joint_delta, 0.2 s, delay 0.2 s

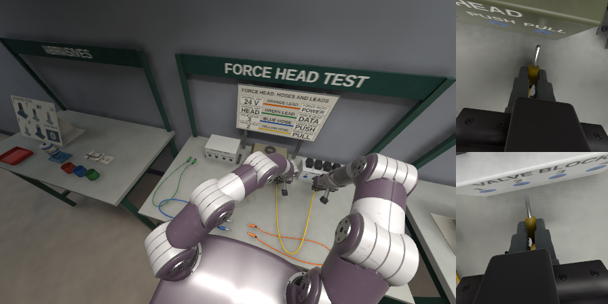R joints 16 40 25 84 27 13 -42, 548 -311 910, 34 1 -94, 0 -100 -1, 14. L joints -37 58 17 59 -25 31 56, 550 -117 892, 35 1 -94, 0 -100 -1, 14. Torso joints 760. Base. Camera 20 21 1635, 65 20 -73, 29 -96 0

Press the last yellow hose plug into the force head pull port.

R500500500500500501500486 L501536501474490487510486 B500500500
